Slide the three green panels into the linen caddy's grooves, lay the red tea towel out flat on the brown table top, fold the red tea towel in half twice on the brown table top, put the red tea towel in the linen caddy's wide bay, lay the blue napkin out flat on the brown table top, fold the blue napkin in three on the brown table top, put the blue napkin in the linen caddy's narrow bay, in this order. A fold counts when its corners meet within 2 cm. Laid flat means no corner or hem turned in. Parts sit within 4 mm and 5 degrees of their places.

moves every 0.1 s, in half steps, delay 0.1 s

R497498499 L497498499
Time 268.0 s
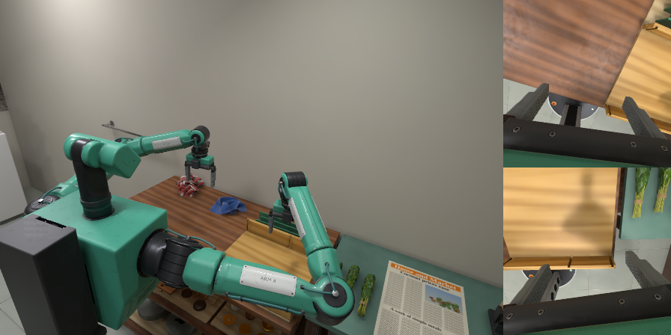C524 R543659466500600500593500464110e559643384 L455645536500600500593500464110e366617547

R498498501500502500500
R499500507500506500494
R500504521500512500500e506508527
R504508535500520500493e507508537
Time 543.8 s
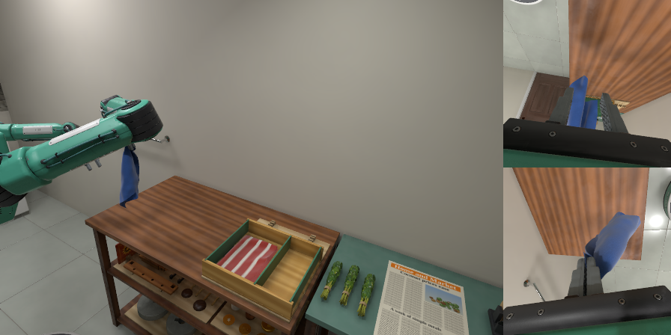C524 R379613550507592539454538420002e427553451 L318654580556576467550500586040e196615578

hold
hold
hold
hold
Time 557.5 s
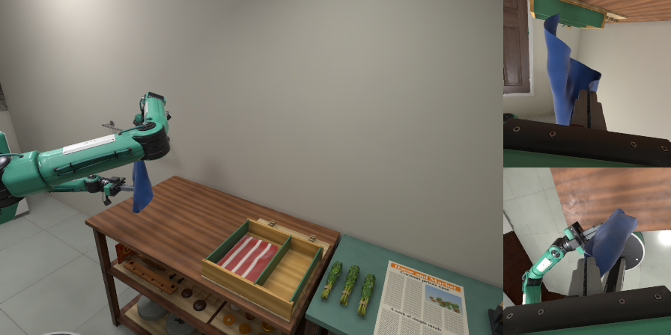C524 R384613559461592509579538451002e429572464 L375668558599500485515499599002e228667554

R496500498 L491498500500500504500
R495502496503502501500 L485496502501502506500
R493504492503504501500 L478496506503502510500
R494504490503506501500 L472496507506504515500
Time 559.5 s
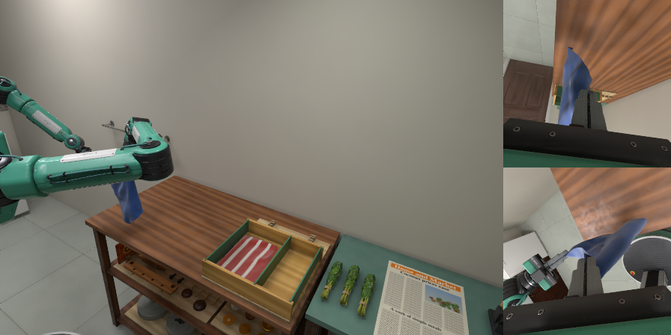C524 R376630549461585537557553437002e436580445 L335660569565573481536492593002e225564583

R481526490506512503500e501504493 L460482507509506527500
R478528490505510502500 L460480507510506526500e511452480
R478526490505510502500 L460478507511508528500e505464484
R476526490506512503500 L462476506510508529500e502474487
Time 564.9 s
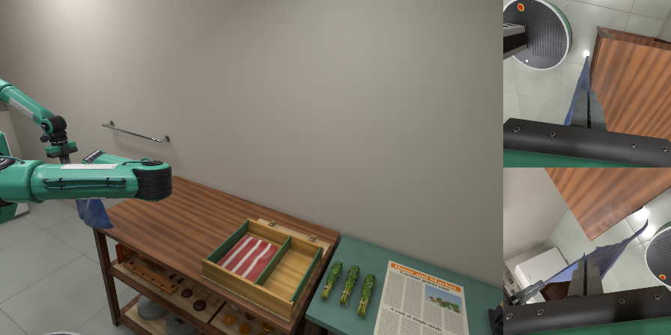C524 R351648524468576556538565434002e438591433 L301647554512599493550500586002e213553578

R497500499
R497504499 L499504498
R499512498e500510504 L499512498e503512501
R499522498e499520503 L498522497e502524499
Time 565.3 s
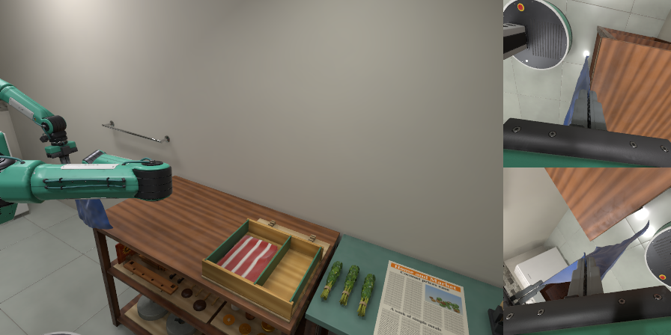C524 R351648524468576556538565434002e438591434 L301648554512599493550500586002e213553578

R499532498e499532503 L498530497e500534500
R499538498e499540503 L497538499e501540502
R499546498e499546503 L497546499e504546502
R497552499e500550504 L499552498e505550504
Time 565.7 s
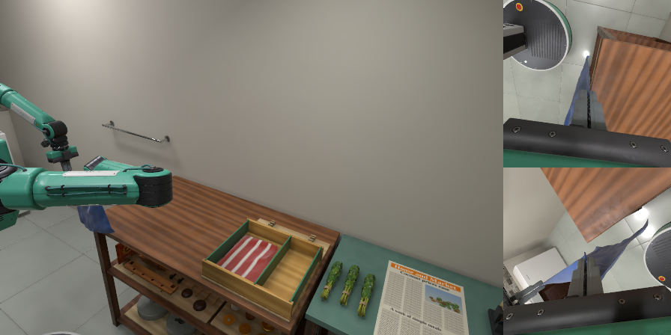C524 R351655524468576556538565434002e438597434 L301654553512599493550500586002e213559578

R497546499e500546504 L499546498e504548502
R499540498e501542502 L499540498e501544502
R498538497e500542500 L499538498e500542500
R498540497e501544502 L496540498e500544500
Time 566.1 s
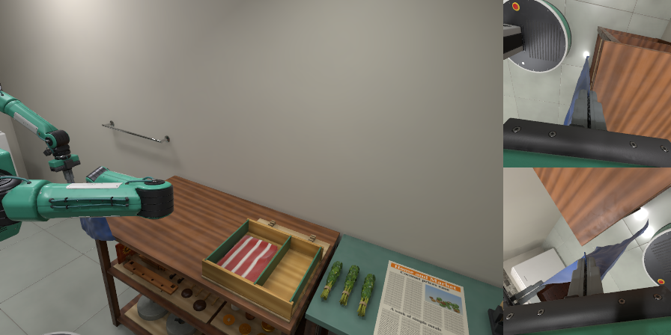C524 R351666524468576556538565434002e438607434 L301665554512599493550500586002e214569578

R499542498e499544503 L497542499e501546502
R499538498e499542503 L499540498e501544502
R497540499e499542503 L499542498e503544501
R499542498e499544503 L499542498e503546501
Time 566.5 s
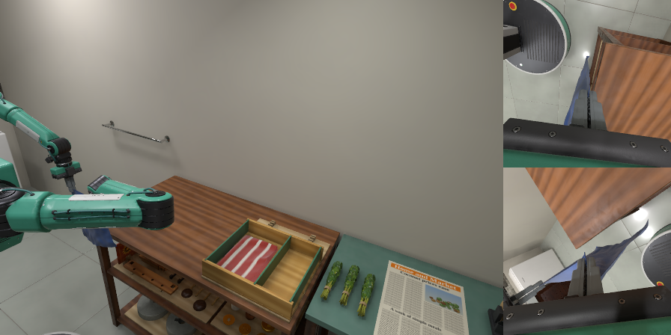C524 R351675524468576556538565434002e438616434 L301674553512599493550500586002e214578578

R499544498e499546503 L499542498e501546502
R499540498e499544503 L499540498e501544502
R497540499e499542503 L497542499e501544502
R496538498e499540503 L497538499e501542502
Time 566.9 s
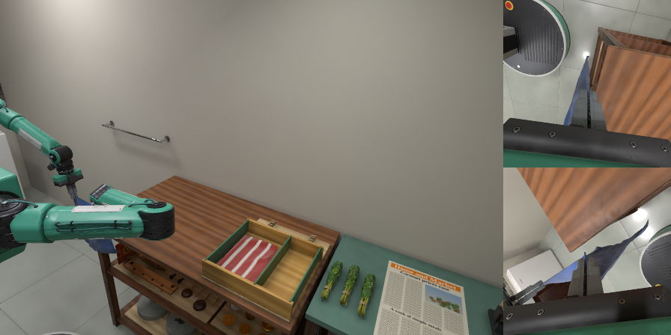C524 R351684524468576556538565434002e438626434 L301683553512599493550500586002e214588578

R498538497e499538503 L499536498e501540502
R499534498e501536502 L499534498e502538499
R499538498e499542503 L499540498e502542499
R499542498e499546503 L499542498e501546502
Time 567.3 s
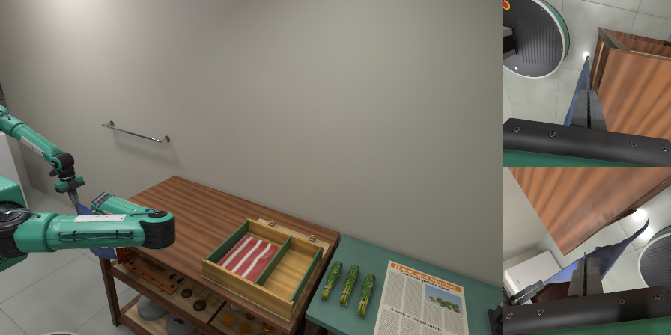C524 R351692524468576556538565434002e438634434 L301692554512599493550500586002e214596578

R499542498e499544503 L499542498e501546502
R499542498e499544503 L497542499e501546502
R497540499e499542503 L497540499e500544500
R497538499e499542503 L499538498e500544500
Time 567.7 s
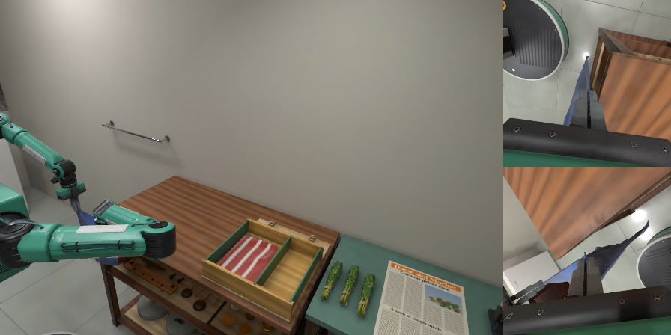C524 R351702524468576556538565434002e438643434 L301701554512599493550500586002e214605578

R499534498e501540502 L499534498e499542498
R499528498e500534500 L499528498e499536498
R499518498 L499518498
R499508498e499512503 L499508498e501512502
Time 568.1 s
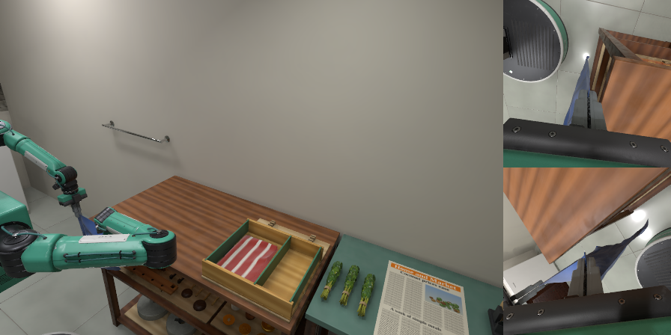C524 R351709524468576556538565434002e438651434 L301709554512599493550500586002e213614578

hold
hold
hold
hold
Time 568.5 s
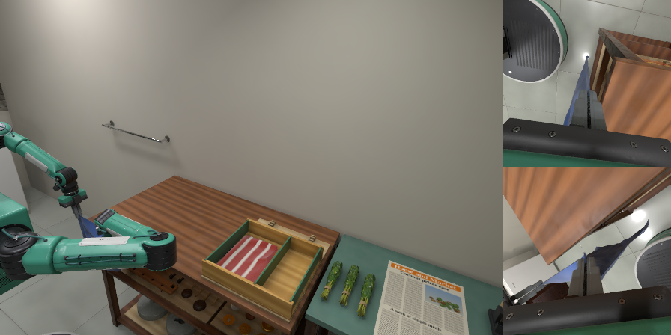C524 R351710524468576556538565434002e438653434 L301710554512599493550500586002e213615578

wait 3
R501498502 L498500501
R503500505 L501500506
R507500512 L507500512498500501500
R510502517 L512500516
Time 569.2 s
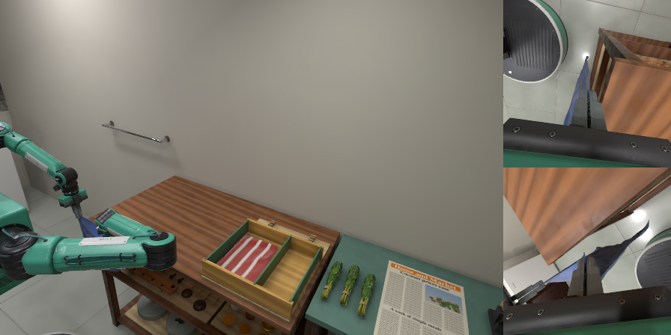C524 R352710525468576556538565434002e438653434 L302710554512599493550500586002e213615578

R515502526 L514502524498500501500
R518502531 L518502531498500501500
R521502537 L521504537497500502500
R524502539 L523504540
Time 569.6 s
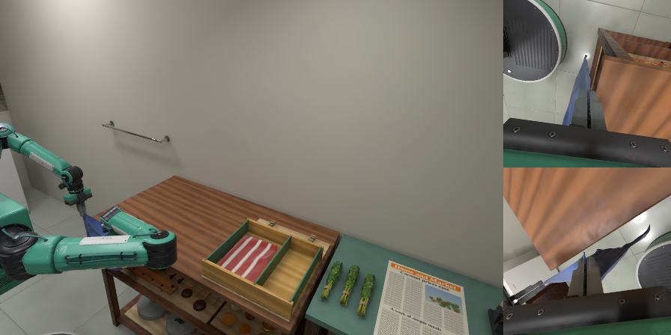C524 R355711530468576556538565434002e438653436 L305710559511599491550502587002e215617579

R525502541e497490520 L524504542497500502500
R525500541 L524502542
R525500541 L523502540497500502500
R523502540 L523502540
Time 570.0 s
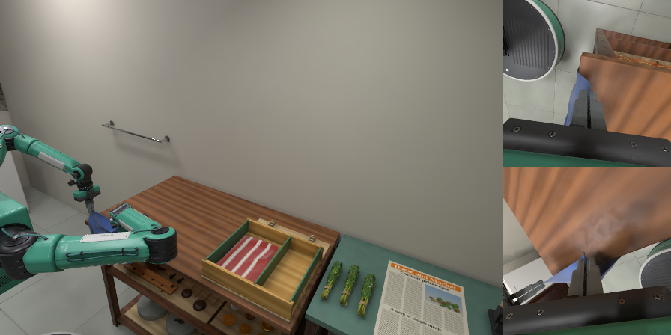C524 R360712539468576556538565434002e438651439 L310711569510599489550505586002e219620581

R523502540 L525502541497500502500e528512505
R524502539 L524502542497502502500
R525502541 L524502542497500502500
R526504543e494498526 L524502542497500502500
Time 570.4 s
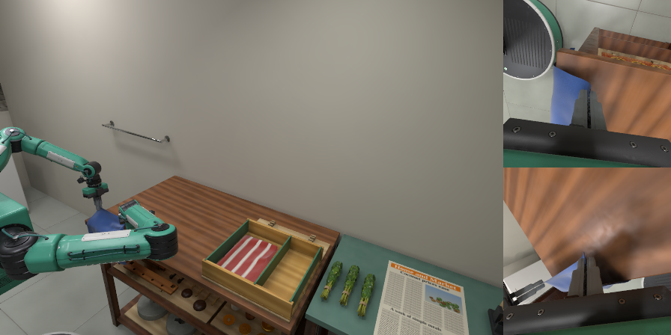C524 R366713548468576556538565434002e437651444 L315712578508599486550508586002e225623582

R525506541 L524504542
R523504540 L524506542497500502500
R523504540 L523506540497500502500e538516506
R524506539 L523506540495500503500
